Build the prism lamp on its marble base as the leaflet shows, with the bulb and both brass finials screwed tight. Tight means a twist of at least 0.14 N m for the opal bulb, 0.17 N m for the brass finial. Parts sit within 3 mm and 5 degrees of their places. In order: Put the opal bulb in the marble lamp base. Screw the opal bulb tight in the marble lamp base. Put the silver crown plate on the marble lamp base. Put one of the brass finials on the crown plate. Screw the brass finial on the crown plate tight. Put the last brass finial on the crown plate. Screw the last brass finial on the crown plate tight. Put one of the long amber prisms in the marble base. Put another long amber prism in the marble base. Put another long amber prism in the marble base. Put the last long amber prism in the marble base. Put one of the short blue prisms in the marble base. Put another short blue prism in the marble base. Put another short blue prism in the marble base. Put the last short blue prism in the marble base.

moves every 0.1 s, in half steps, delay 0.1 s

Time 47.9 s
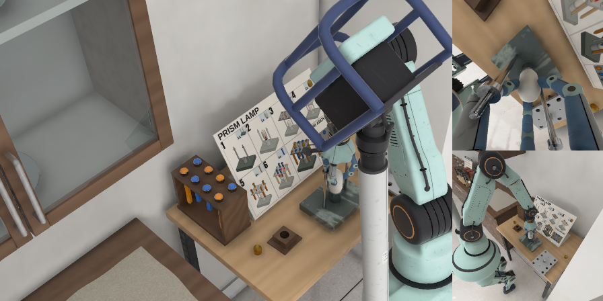C544 R551835563500600500543500590033t500477646i524513646m480512646e566697522

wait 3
R500494500
hold
hold
R502494500500498500500t500512495i483491493m516491493
R502494500500494500500t500499500i499500500m501500500
R500494500500482500500t500498500i502501500m498501500
R500496500500468500500t500497500i503502500m497502500
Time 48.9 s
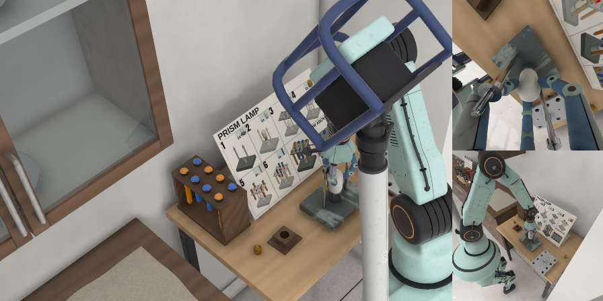C544 R551835563500600500541500591035t500476646i524514647m479512647e566697522

R500498500500464500500t500490500i508504500m491506500
R500500500500468500500t500489500i508505500m490507500
R500502500500480500500t500492500i504502500m493504500
Rt500498500
hold
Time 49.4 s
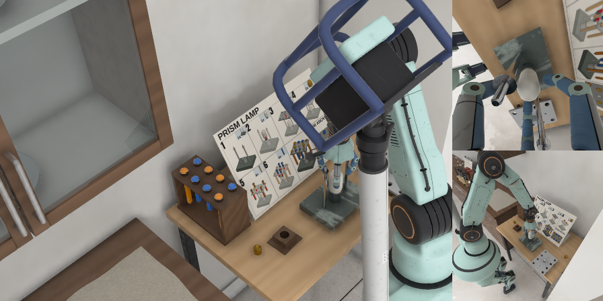C544 R551835563500600500515500599057t500464646i533518647m469518647e566697522

Ri499500500
hold
hold
R500502500
hold
R500502500
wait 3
Rt500505500i495497500m505498500
hold
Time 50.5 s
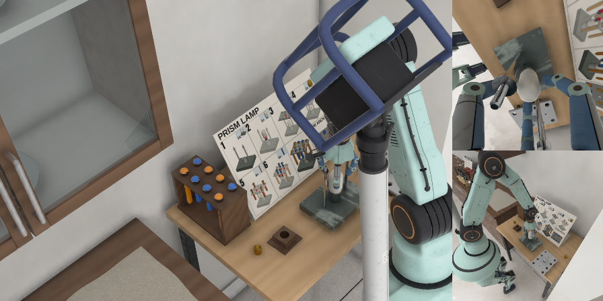C544 R552835563500600500516500599056t500464646i532518647m469518647e566697522

Rt500505500i495497500m505497500
Rt500505500i495497500m504497500
Rt500505500i495497500m504497500
Rt500505500i495497500m504497500
Rt500505500i500500499m505497500
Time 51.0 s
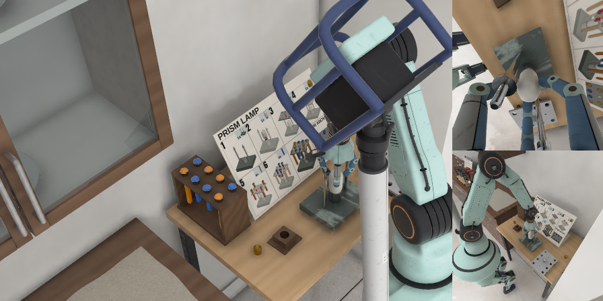C544 R551835563500600500516500599041t500472646i525514647m475514647e566697522

Rt500505500i500500499m505498500
Rt500501500i496498499m502499500
Rt500509496i484491494m512493494
R500500500500504500500t500516492i475485488m521487488
R500500500500510500500t500517492m522487488
R500500500500516500500t500517492i475486487
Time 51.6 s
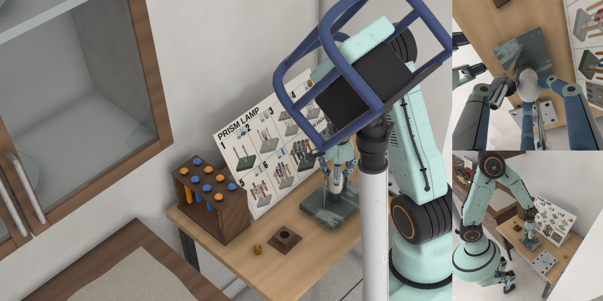C544 R551835563500600500517500599034t500476646i524514647m479512646e566697522

R500500500500522500500m522488488
R500500500500528500500i474486486m522487487
R500500500500532500500t500518492m523487487
R500500500500526500500t500520490i471484483m525485484
Rt500523488i468483481m527484482
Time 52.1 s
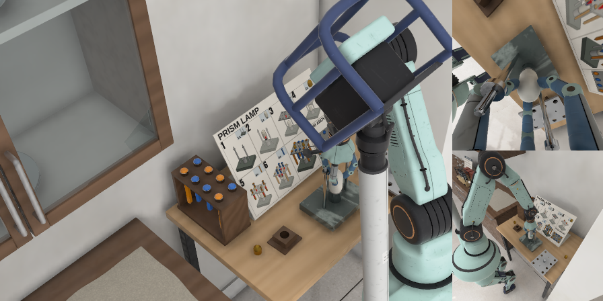C544 R551835563500600500538500592033t500476646i524513647m480512646e566697522

Ri467483480m528483482
Rm527483482
hold
Rt500512495i482491493m515491493
Rt500500501i499500500m501500500
R500500502498490500500t500498500i502501500m498501500
R500500500498474500500t500496500i503502500m497502500
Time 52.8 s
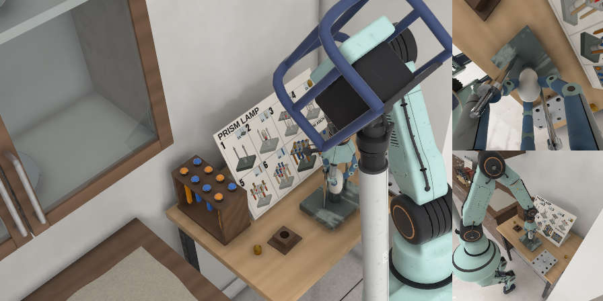C544 R551835563500600500541500591036t500475647i525513647m479513647e566697522

R500500500500464500500t500490499i508505499m491506499
R500500500500464500500t500489500m489506500
R500500500500474500500t500493500i504503500m492504500
R500500500500488500500m497501500
Ri499500500
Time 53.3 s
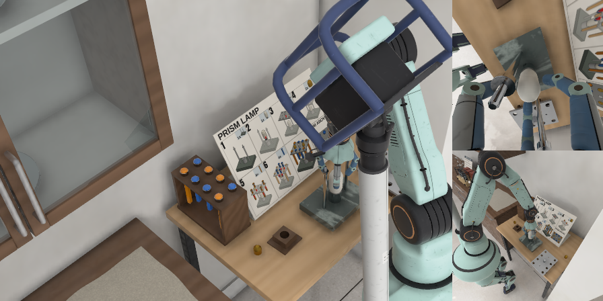C544 R551835563500600499517501599056t500464646i532518646m469518646e566697522

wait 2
Rt500504500i496498500m503498500
hold
Rt500504500i496498500m503498500
Rt500504500i496498500m503498500
Rt500504500i496498500m503498500
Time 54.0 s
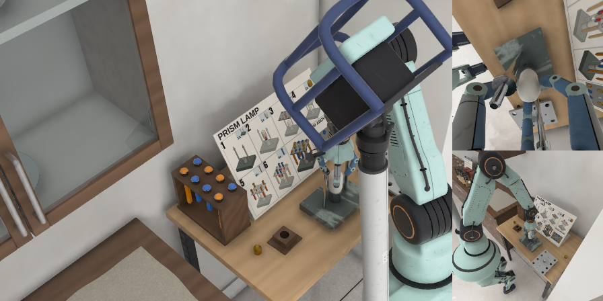C544 R551835563500600499515501599049t500468646i528516646m471517646e566697522

Rt500504500i496498500m503498500
Rt500504500i496498500m503498500
Rt500504500i501500500m503498500
Rt500504501i501500500m503498501
Rt500500501m503498501
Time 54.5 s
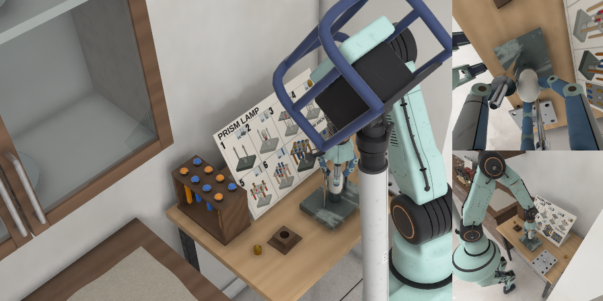C544 R551835563500600499515501599039t500474646i525515647m476514646e566697522

Rt500499500m504498500
Rm505497500
R500500500500504500500t500507498i493496498m506496498
R500500498500510500500t500514495i485492494m514492493
R500500498500516500500t500515494i483491492m516491491
R500500500500522500500t500516493i480489490m519488489
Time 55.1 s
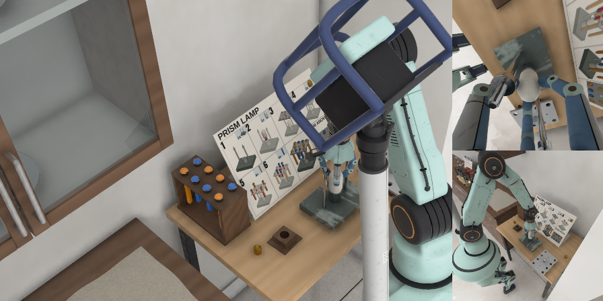C544 R552835563500600499519501598035t500476647i525514647m479512647e566697522

R500500500500528500500t500518493i477488489m520486488
R500498500500532500500t500520491i473488487m522484486
R500498500500528500500t500522489i470487484m524482483
Rt500524488i467486482m527480481
Rm526480481
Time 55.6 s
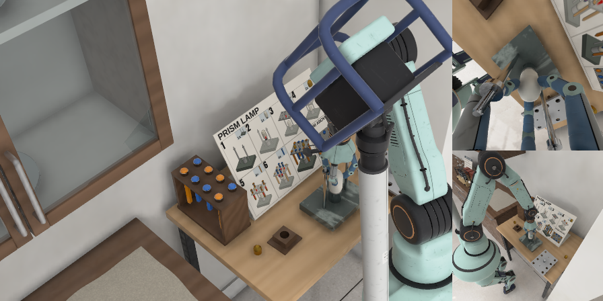C544 R552835563500600499541501591034t500477646i526512646m481514646e566697522

hold
Ri467487482
hold
Rt500518491i474489487m520485487
R500498502500500498500t500506498i490496497m507494497
R500500502500496498500t500499500i501500500m499500500
R500500502500482500500t500497500i503502500m497502500
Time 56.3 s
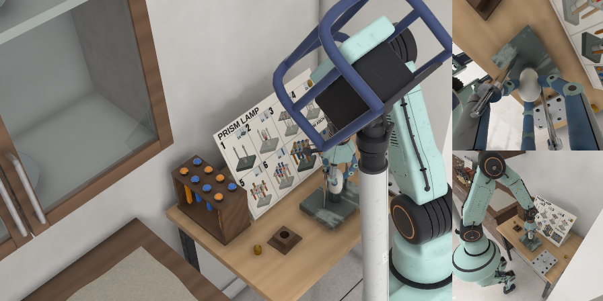C544 R552835563500600499542501591034t500477646i526512646m481513646e566697522

R500500500500470500500t500496500i504503500m496503500
R500500500500466500500t500488500i509507500m489506500
R500500500500468500500i505505500m490504500
R500500500500480500500t500493500i501502500m493502500
R500500500500492500500t500499500i498500500
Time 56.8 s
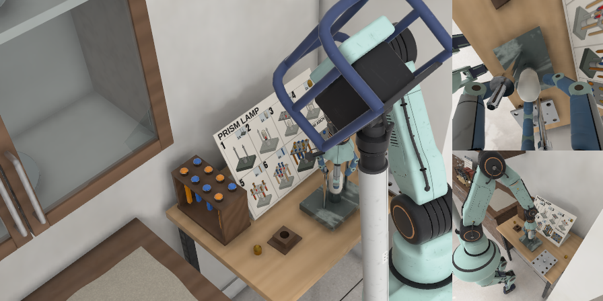C544 R552835563500600499517501599057t500464647i533518646m470519646e566697522

hold
hold
Rt500506500i496498500m504497500
Ri496498500
Rt500506500i496498500
Rt500506500i496498500m504498500
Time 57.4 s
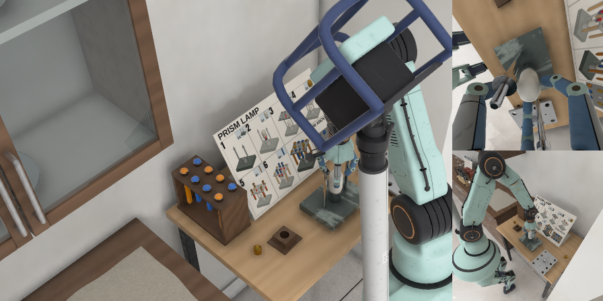C544 R552835563500600499515501599048t500469647i529516646m472516646e566697522

Rt500506500i496498500m504498500
Rt500506500i496498500m504498500
Rt500506500i496498500m504498500
Rt500501500i501500500m504498500
Rt500500499i501500500m504498500
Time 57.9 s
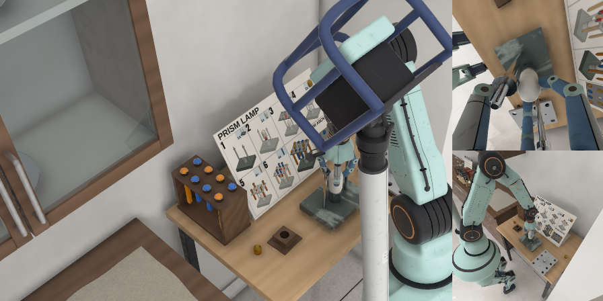C544 R551835563500600499515501599037t500476647i525515647m477513646e566697522

Rt500503499i498498499m501499500
R500500500500504500500t500513495i486492494m510494495
R500500500500508500500t500519492i478487490m518489490
R500500500500512500500t500520491i476487489m521488489
R500498500500518500500i477487489m520488489
R500498500500524500500t500521490i474486486m522486487
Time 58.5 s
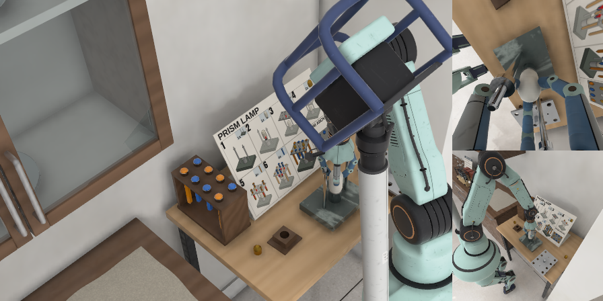C544 R552835563500600499519501598034t500477647i524514646m480512646e566697522

R500500500502530500500t500523489i470485484m524483485
R500498500502532500500t500525487i467485481m525481483
R498498502500522500500i466486481m524481483
Ri466486482m523480483
R500498502
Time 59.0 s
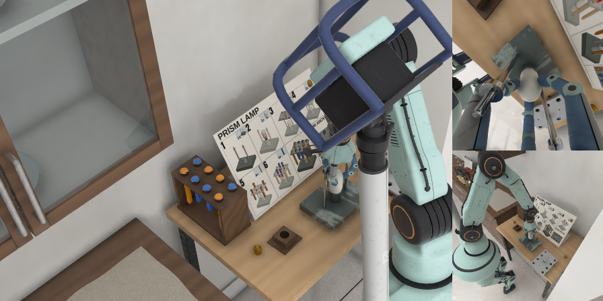C544 R552835563500600500542500591033t500478646i526512646m482514645e566697522

hold
Rt500519491i474489488m519486489
R500498502500500500500t500507497i490496497m506494497
R500498502500496500500t500499500i501500500m499500500
R498498502500482500500t500497500i502502500m497501500
R498500502500468500500t500496500i504503500m496503500
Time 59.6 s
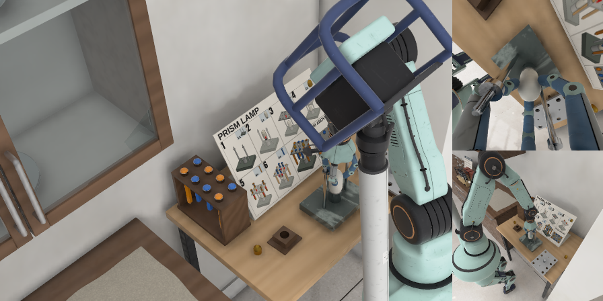C544 R552835563500600499541501591036t500476647i527512647m481514646e566697522

R500500500500464500500t500487500i509507500m490505500
R500500500500468500500i505505500m489505500
R500500500500480500500t500493500i500503500m492502501
hold
hold
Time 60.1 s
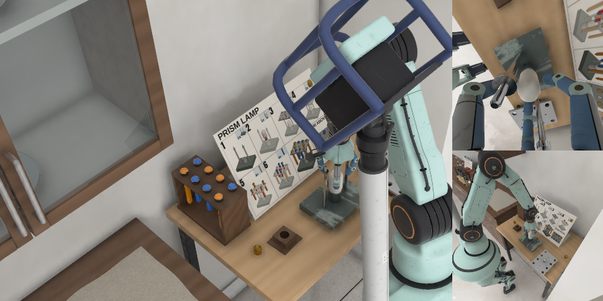C544 R551835563500600500515501599058t500463647i533518647m469519647e566697522

Rm500499500
Rt500506500i495497500m505497500
hold
Rt500506500m505497500
Rt500506500i495497500m505497500
Rt500506500m505497500
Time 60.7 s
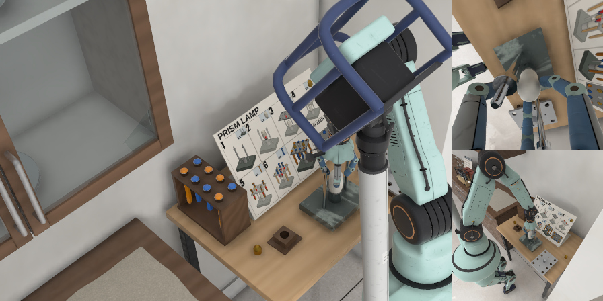C544 R551835563500600499515501599046t500470647i527516647m473516647e566697522

Rt500506500i495497500m505497500
Rt500506500i500500499m505497500
Rt500501500m505497500
Rt500506497i492495497m507496497
Rt500513494i481489493m516491492
Rt500519491i475486488m522487487
hold
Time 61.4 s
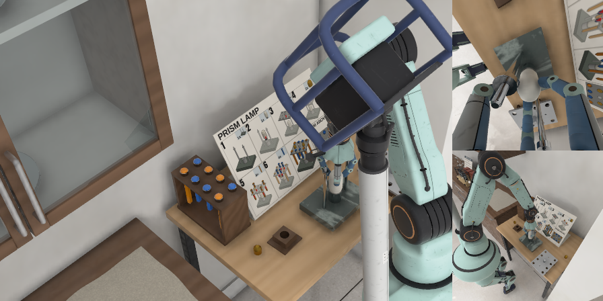C544 R551835563500600499515501599034t500476647i524514646m479512647e566697522

Rt500519492i475486488m523487487
R500500500500502500500t500521490i473484485m525486485
R500500500500504500500t500523488i470483483m528484482
R500500500500508500500t500524488i469482482m529483481
R500500500500512500500
R500500500500518500500i468483481
R498500500500526498500
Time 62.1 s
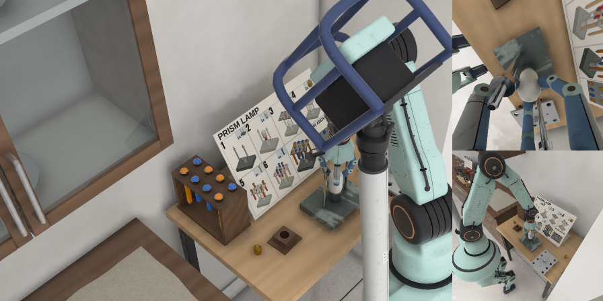C544 R552835563500600500520500598033t500477646i525512646m481513646e566697522

R498498502500532498500i467485482m526481482
R500498502500532500500
R500498502500520500500i465489482m525478482
R498498502500508500500i464491482m523476482
Ri463493482
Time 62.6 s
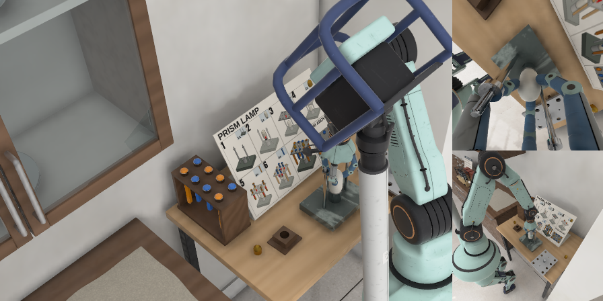C544 R552835563500600499541501591033t500477646i527508646m484516646e566697522

Rm522474482
Rt500519492i471491487m520483487
Rt500506498i490498497m506493497
Rt500499500i501500500m499500500
Rt500497500i503502500m497501500
Rt500496500i504503500m496502500
Rt500488499i508509500m488503499
Ri503507501m488502500
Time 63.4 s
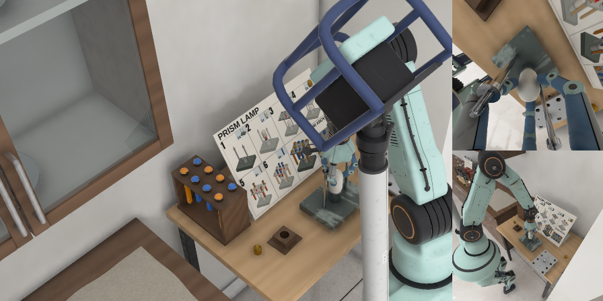C544 R551835563500600499543501591039t500474647i529509646m481518647e566697522

Rt500493500i500505500m491500500
R500500500500498500500t500499500i498502500
R502496498500486500500
R502490498500476500500i499501500m500499500
R500474496500482500500
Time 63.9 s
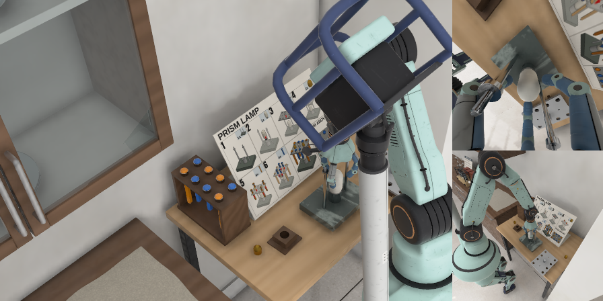C544 R551835563500600499539500592057t500464646i532517647m469519646e566697522

R500452496500492500500
R500422500
R504406506
R526416516500496500500
R554440530500488500500
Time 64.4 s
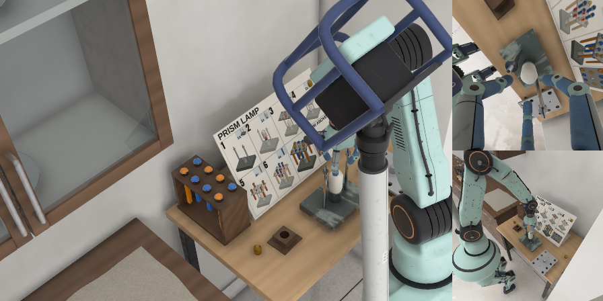C544 R552819563500600500531500595056t500464646i531518647m469518646e571690510

R578474542498482500500
R590504548498478498500
R594522550500474498500
R596528550500472498500
R596530548502470498500
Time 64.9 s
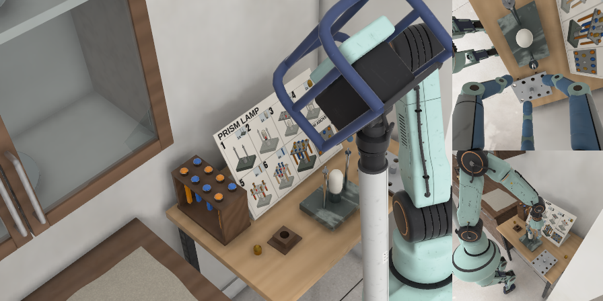C544 R569812573499600499516501599056t500464646i531518647m469518646e577690512

R594536548502470498500
R588550546500472498500
R578566542500476498500
R556584530502480498500
R534598518502484498500
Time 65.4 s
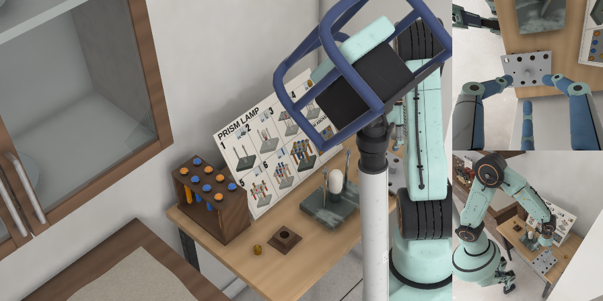C544 R594823586499600499490501599056t500464646i531518647m469518646e585698529

R516598508
R504586504
R498556500502498500500
R496530500
R498514500
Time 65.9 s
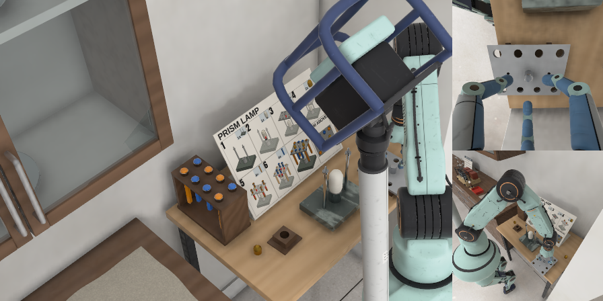C544 R601847590500600499480501598056t500464646i531518647m469518646e589711544

R498508500
hold
hold
hold
R498516498
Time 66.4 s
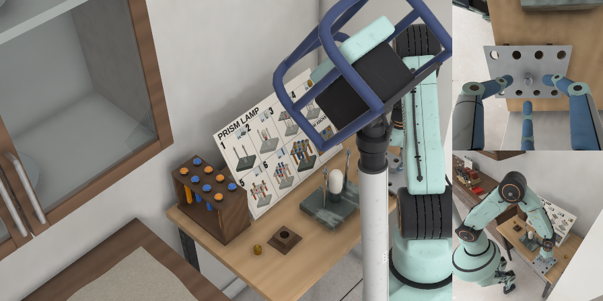C544 R600849590500600500480500598056t500464646i531518647m469518646e589712545

R496534498
R496538498
R496530500
R498520500
R500510500
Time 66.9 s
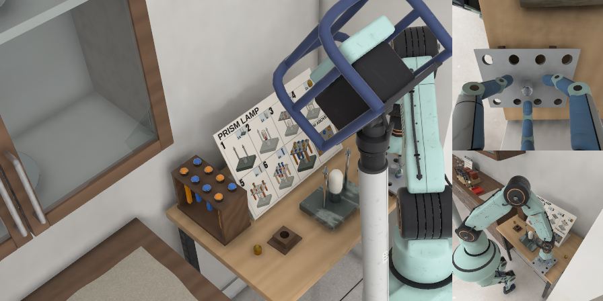C544 R599856589500600500480500598056t500464646i531518647m469518646e589717549

R500504500
hold
hold
Rt500504500i496498500m504498500
hold
Rt500504500i496498500m504498500
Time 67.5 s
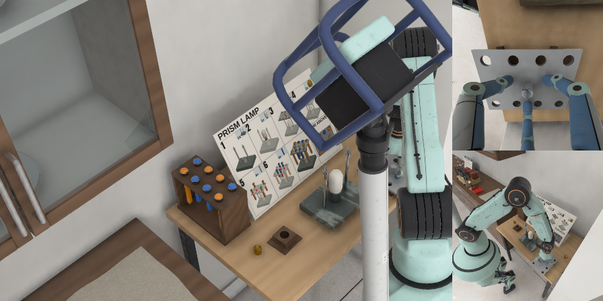C544 R599857589500600500480500598052t500466646i530517647m471517646e589718550

Rt500504500i496498500m504498500
Rt500504500i496498500m504498500
Rt500504500i496498500m504498500
Rt500504500i496497500m504498500
Rt500504500i496497500m504498500
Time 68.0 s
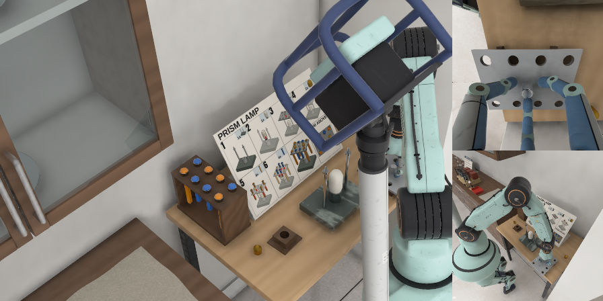C544 R599857589500600500480500598040t500472646i524514647m476514646e589718550

Rt500504500i496497500m504497500
Rt500504500i496498500m504497500
Rt500504500i495498500m504497500
Rt500504500i495498500m504498500
Rt500504501i496498500m504498500
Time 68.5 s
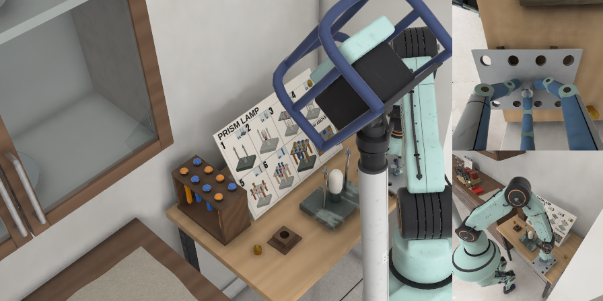C544 R599857589500600500480500598026t500478646i518510647m482510646e589718550

Rt500504501i496497500m504498500
Rt500504500i496497500m504498500
Rt500506500i495497500m499500500
Rt500501500i497499500m499500500
Rt500508496i489494494m512493494
Rt500515491i481489487m522487487
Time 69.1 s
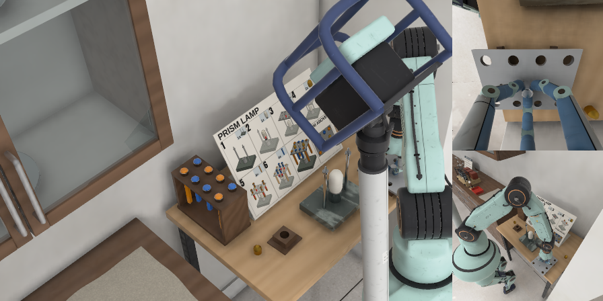C544 R599857589500600500480500598018t500484647i513508648m484509647e589718550

Rt500516491i480488486m522487486
Rm521488487
hold
R500496500
R500490500
R500480500t500516491i479488486m522487486
R500470498t500519489i477487483m524485483
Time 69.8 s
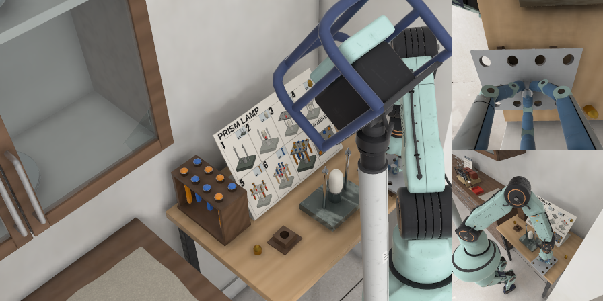C544 R599857589500600500480500598014t500485646i512507646m486508646e589717550

R500460498t500521488i474486480m526484481
R500464500t500522487i473485479m528483479
R500474500
R500486500i474485480
hold
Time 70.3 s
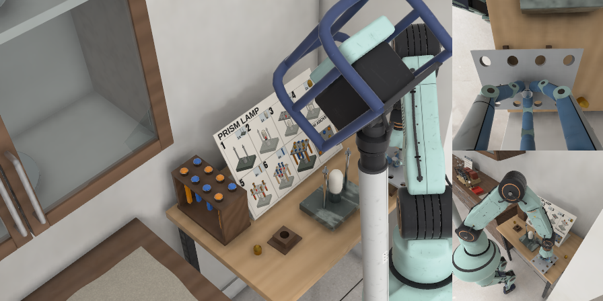C544 R599849589500600500480500598013t500485646i511507646m486508646e588712545

hold
R502478500
R502452502
R500424502
R498404500
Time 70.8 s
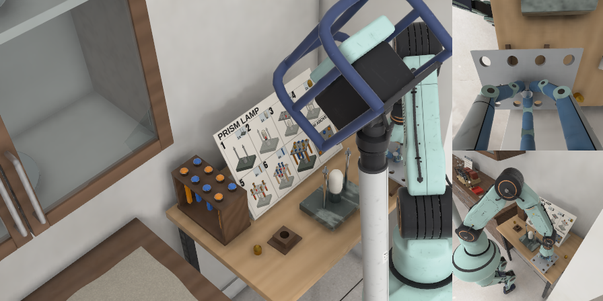C544 R599842589500600500480500598013t500485646i511507646m486508646e588709542

R498394500500504500500
R496392498500510500500
R480398490500528498500
R460404482498548498500
R438426470498564500500
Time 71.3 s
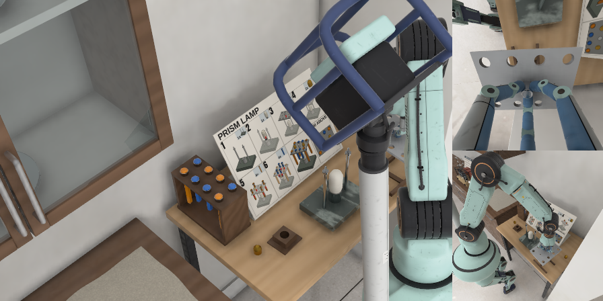C544 R596815588501600500495500600013t500485646i511506646m487509646e585696525

R424446464498574500500
R418462460498580500500
R418474460500582500500
R418480460500582500500
R416482458498582500500
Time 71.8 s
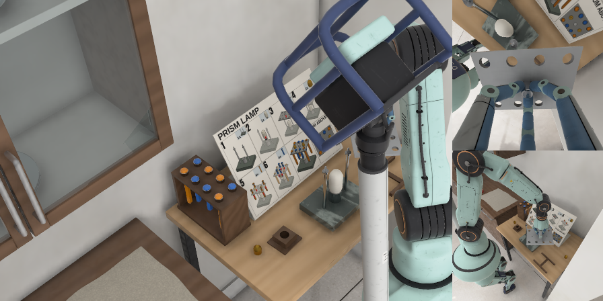C544 R576803578501600500561500579013t500485646i511506646m487509646e579689509

R412486456498580500500t500521488i473486480m527481479
R412492456500570500500
R422508462500556500500
R440524470498540502500
R466526482498522502500
